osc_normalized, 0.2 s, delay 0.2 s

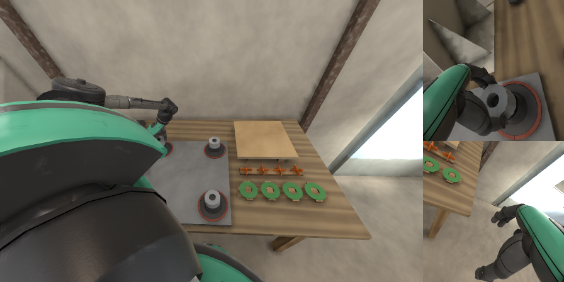R 401 -337 217, 1 1 -100, 91 42 1, 84, tips 15 -3 124, 24 96 125, 6 96 125, -10 40 66, -22 39 59. L 255 666 75, 0 0 -100, 89 -45 0, 50, tips 15 -15 124, 23 -80 125, 5 -79 125, -10 -42 56, -22 -41 51. Base. Head 45 42. Camera 84 59 596, 49 53 -70, 71 -71 -4

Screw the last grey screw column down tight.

[0.000, 0.000, 0.000, 0.000, 0.000, 0.000, -0.76, 0.000, 0.000, 0.000, 0.000, 0.000, 0.000, 0.000, 0.000, 0.000, 0.000, 0.000, 0.000, 0.000, 0.000, 0.000, 0.000, 0.000, 0.000, 0.003, -0.001, -0.220, 0.28, 0.000, 0.000, 0.000, 0.000, 0.000, 0.000, 0.000, 0.000, 0.000, 0.000, 0.000, 0.000, 0.000, 0.000, 0.000, 0.000, 0.000, 0.000, 0.000, 0.000]
